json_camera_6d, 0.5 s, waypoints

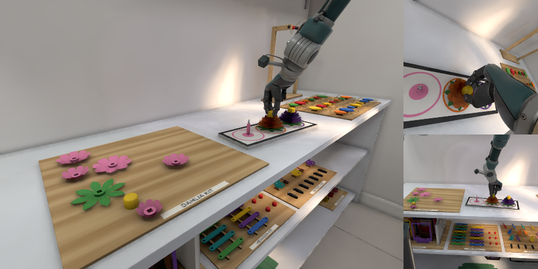R 249 -83 738, 2 94 34, -16 -34 93, 20, tips 15 28 125, 24 62 126, 7 63 125, -10 40 63, -21 39 56. Base. Camera 261, -2 -94 -35
{"arm": {"position": [0.249, -0.083, 0.738], "rotation": [-0.988, 0.070, -0.140, -0.156, -0.338, 0.928], "gripper": 0.020, "thumb": [0.015, 0.028, 0.125], "index": [0.024, 0.062, 0.126], "middle": [0.007, 0.063, 0.125], "ring": [-0.010, 0.040, 0.063], "little": [-0.021, 0.039, 0.056]}, "base": [0.000, 0.000, 0.000]}

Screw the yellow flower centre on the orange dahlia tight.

{"arm": {"position": [0.249, -0.083, 0.739], "rotation": [-0.996, -0.017, 0.092, 0.092, -0.342, 0.935], "gripper": 0.005, "thumb": [0.016, 0.035, 0.123], "index": [0.023, 0.060, 0.125], "middle": [0.006, 0.059, 0.124], "ring": [-0.010, 0.041, 0.059], "little": [-0.021, 0.040, 0.054]}, "base": [0.000, 0.000, 0.000]}
